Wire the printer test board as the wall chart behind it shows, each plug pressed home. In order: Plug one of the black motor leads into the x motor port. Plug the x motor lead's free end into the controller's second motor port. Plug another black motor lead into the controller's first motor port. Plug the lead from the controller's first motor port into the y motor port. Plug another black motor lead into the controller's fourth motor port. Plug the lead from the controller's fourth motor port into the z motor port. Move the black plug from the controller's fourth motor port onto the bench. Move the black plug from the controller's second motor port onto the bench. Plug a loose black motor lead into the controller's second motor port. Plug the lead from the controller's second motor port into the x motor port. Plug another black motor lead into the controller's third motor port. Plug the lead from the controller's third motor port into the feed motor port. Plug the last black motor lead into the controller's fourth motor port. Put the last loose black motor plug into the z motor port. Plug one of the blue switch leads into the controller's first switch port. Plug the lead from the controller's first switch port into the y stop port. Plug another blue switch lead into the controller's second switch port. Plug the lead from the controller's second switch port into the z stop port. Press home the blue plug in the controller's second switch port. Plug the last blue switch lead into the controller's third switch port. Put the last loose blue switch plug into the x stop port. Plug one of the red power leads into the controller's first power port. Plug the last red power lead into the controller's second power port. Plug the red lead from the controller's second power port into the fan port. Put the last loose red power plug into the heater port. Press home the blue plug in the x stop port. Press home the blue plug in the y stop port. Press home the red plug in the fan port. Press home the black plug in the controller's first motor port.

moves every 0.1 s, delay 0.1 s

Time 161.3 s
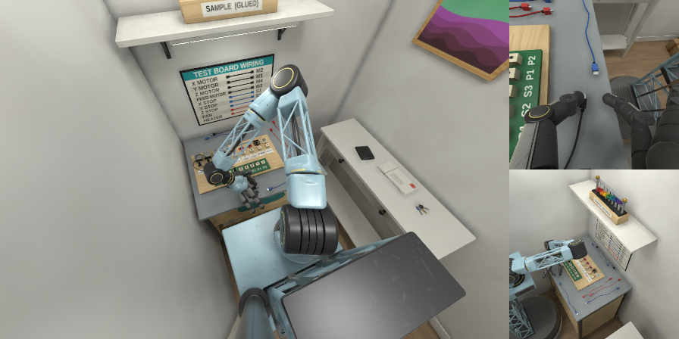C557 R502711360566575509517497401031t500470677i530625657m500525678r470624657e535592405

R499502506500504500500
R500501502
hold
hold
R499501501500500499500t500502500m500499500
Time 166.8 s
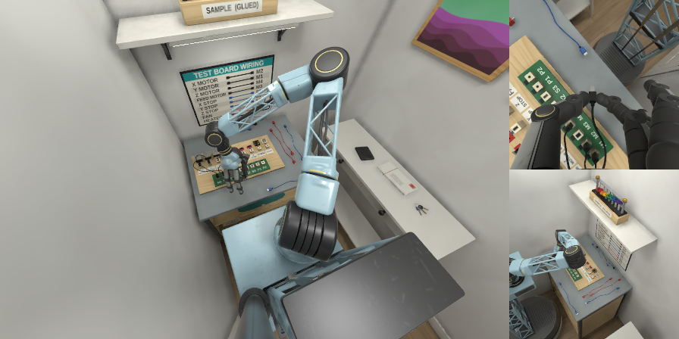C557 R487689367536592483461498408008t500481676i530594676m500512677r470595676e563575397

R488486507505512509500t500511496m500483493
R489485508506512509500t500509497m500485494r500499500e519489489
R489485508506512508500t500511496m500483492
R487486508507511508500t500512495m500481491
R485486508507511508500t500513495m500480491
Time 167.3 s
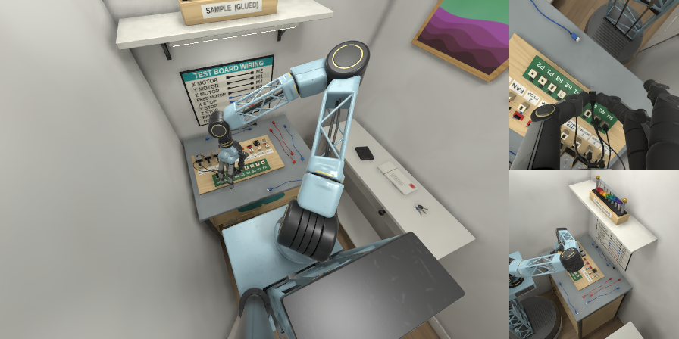C557 R479681372517598488441500419008t500481676i530594676m500512677r470594676e573567390

R486486509507512508500r500501500e512490489
R486488510506512509500
R486489511506512509500
R486490512507511508500
R486492513507511508500
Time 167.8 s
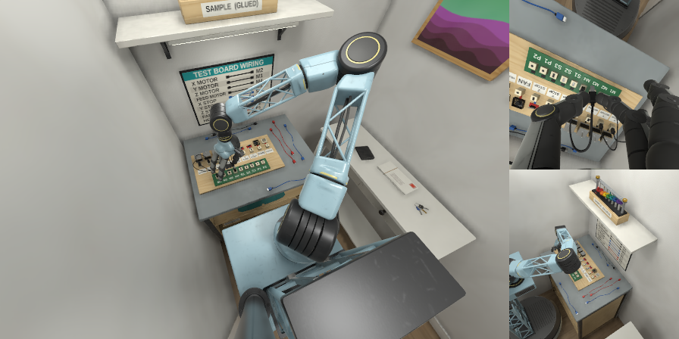C557 R472675377502600496427499432008t500481676i530594676m500512677r470595676e577562386

R486494512507511508500
R486496512508511508500e501491495
R485498512509509508500
R485499513511507508500
R486499512513506507500
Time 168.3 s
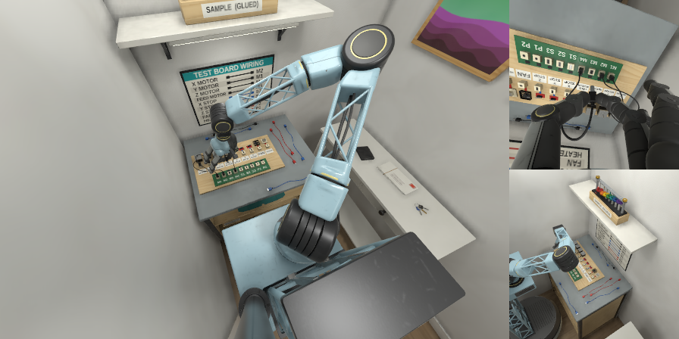C557 R464673384489599511416497446008t500481676i530594676m500512677r470595676e577557383

R486499512514506507500
R485501513514506507500e485491499
R485502514513505507500
R484503514513505507500
R485504515514505507500
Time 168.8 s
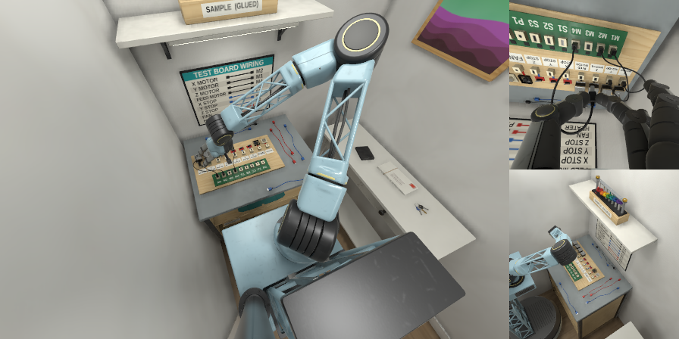C557 R456673391480592535411497455008t500481676i530594676m500512677r470595676e570551381

R486506514514505507500
R487506515513505506500
R489505514511504505500e485517515
R492504510508503504500
R495503507505502503500
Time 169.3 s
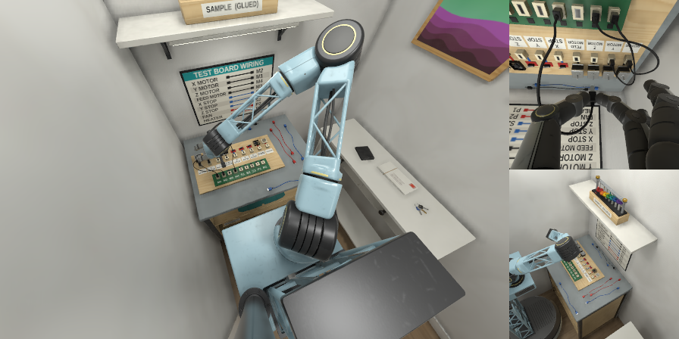C557 R450675399475580554407496462008t500481676i530594676m500512677r470595676e561556387

R498503503503501501500
Rt500510496m500483492
R500500500501500500500t500506498i500499500m500489496r500499501
Rt500505498m500491496
Rr500499500
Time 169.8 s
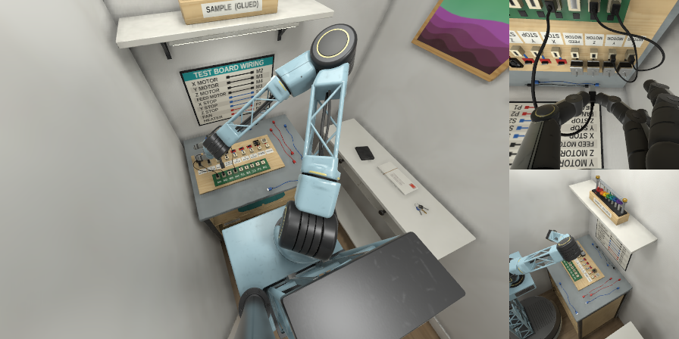C557 R448676401474577558407496464009t500480676i530593677m500512678r470594677e558559389

Ri500501500
R500501500
R500505500
R499512500
R498520501499501500500
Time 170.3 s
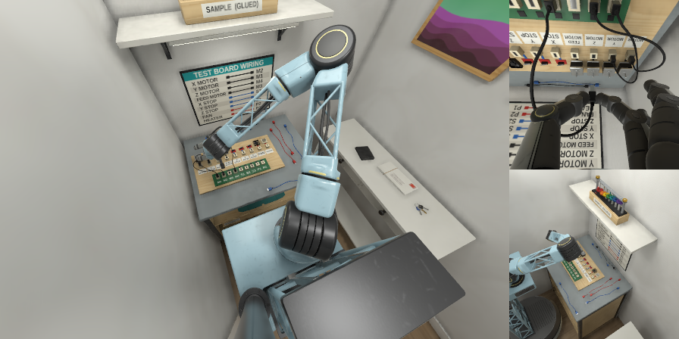C557 R448677401474577558407496463009t500480676i530594676m500512677r470594676e558559390

R497527503499502500500
R497529505e490528516
R497530506500501500500
R497530507r500501500
R496530507t500507498m500490496
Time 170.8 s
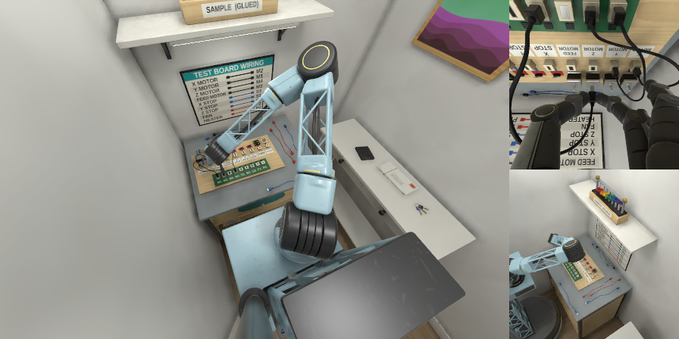C557 R446693403475578558406496466009t500480676i530594676m500512677r470594676e552574398

R496527508t500508497m500488495
R497522508t500510497m500487495e497522509
R498515507t500511496m500485493
R498510505t500512495m500483492
Rt500508497m500488495r500499501
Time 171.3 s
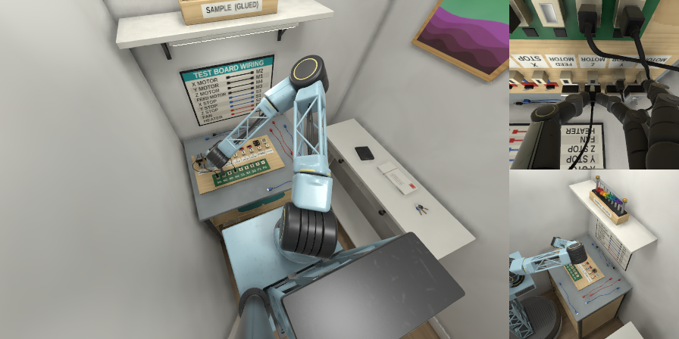C557 R445703407475578558406496466008t500481676i530594677m500512677r470595676e550583402

R499501501500501500500t500506498m500491497
Rt500508497m500488495r500499500
R500501500t500509497m500486494
Rt500510496m500484493
Rt500512496m500482492
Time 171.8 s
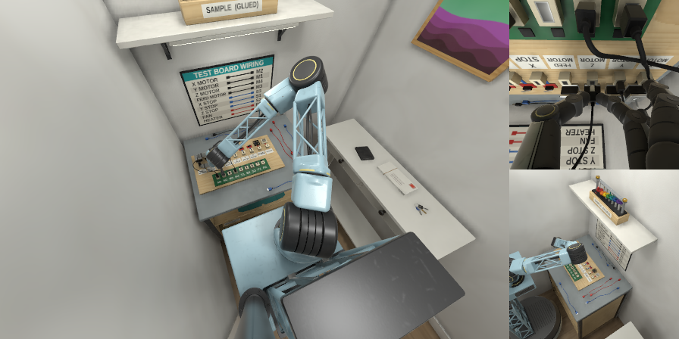C557 R445704407475578558406495466009t500481676i530594677m500513678r470594676e550584402

Rt500513495m500480491
hold
R500500500500500500500
R500502500500499501500
R501503499500498501500t500511496m500483493
R501504498t500507498m500489496
R500503499t500505498m500491497
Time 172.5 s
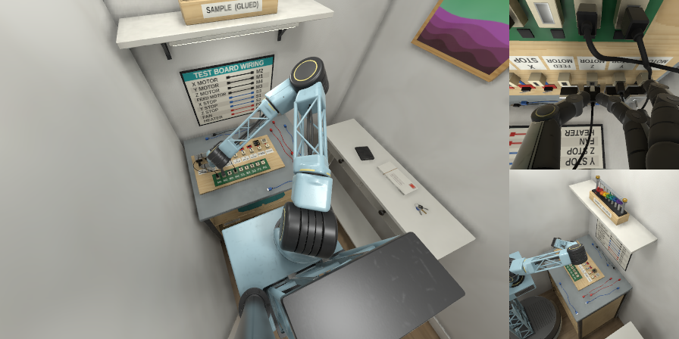C557 R445705407474578557407494465008t500481675i530594677m500513678r470594676e551584402

Rt500506498
R500502500
R500502500
R499502500
hold
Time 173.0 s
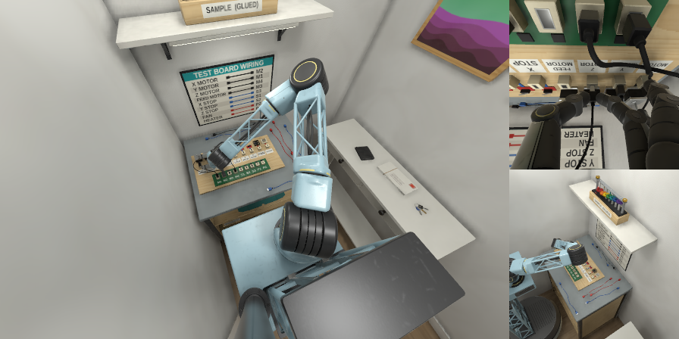C557 R445706406473578557407494464009t500481676i530594677m500513678r470594676e551586403

R500501500
hold
hold
hold
R501500501501499501500
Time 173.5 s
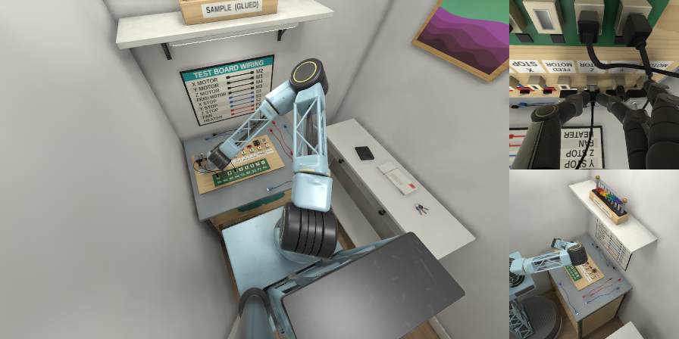C557 R445706406473578557407494464009t500481676i530594677m500513678r470594676e551586403

R501501501501499502500
R501502501t500507498m500489496
R500503501t500506498m500490496
R500503500t500508497m500488495
R500503500t500509497m500486494
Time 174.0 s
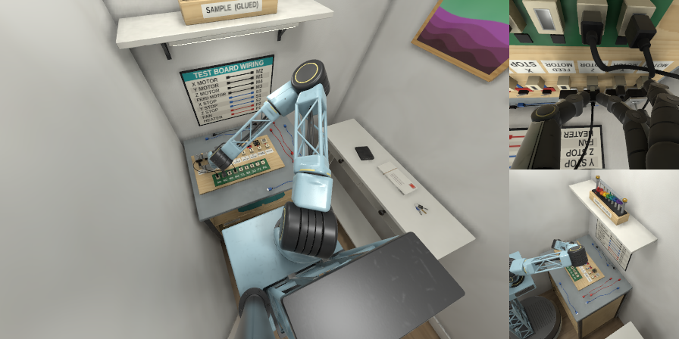C557 R445707407471577557407493463009t500481676i530594677m500513678r470594676e553587403

R500503500t500510496m500484493
Rt500511495m500482492
Rt500513495m500481491
Rm500480491
hold
